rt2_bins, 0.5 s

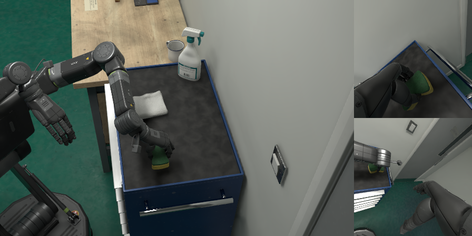R 366 58 316, 0 0 -100, 100 0 0, 96, tips 15 -12 123, 21 106 124, 4 106 125, -13 107 122, -28 104 102. L 579 305 67, 0 0 -100, -72 -70 0, 38, tips 16 -20 125, 21 -73 126, 4 -73 125, -13 -70 122, -28 -70 109. Camera 1183 -471 1377, -38 55 -74, 82 57 1

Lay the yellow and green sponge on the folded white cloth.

0 128 128 128 128 128 128 0 128 128 128 128 128 128 128 128 128 128 128 128 128 128 128 104 153 130 128 128 126 182 128 130 128 128 127 128 128 128 128 128 129 128 128 129 128
